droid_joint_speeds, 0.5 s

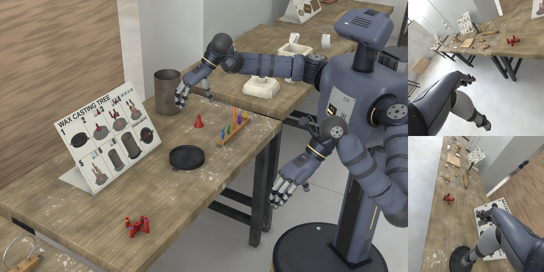R joints 89 36 -56 93 -120 100 -135, 605 -184 1144, 0 0 -100, 100 0 0, 96, tips 15 -12 123, 21 106 124, 4 106 125, -13 107 122, -28 104 102. L joints 57 48 -22 112 54 -107 32, 535 302 1077, 0 0 -100, -100 0 0, 96, tips 15 12 123, 21 -106 124, 4 -106 125, -13 -107 122, -28 -104 102. Torso joints 655. Base. Camera 1163 1085 1887, -36 -77 -54, -91 42 0

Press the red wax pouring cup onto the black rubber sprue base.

[0.01, 0.02, 0.01, 0.06, 0.01, 0.03, 0.03, 0.00, 0.000, 0.000, 0.000, 0.000, 0.000, 0.000, 0.000, 0.000, 0.000, 0.000, 0.000, 0.000, 0.000, 0.000, 0.000, -0.01, 0.02, 0.03, 0.05, 0.02, -0.02, 0.02, 0.00, 0.000, 0.000, 0.000, 0.000, 0.000, 0.000, 0.000, 0.000, 0.000, 0.000, 0.000, 0.000, 0.000, 0.000, 0.000, 0.000, 0.161, 0.000, -0.007]
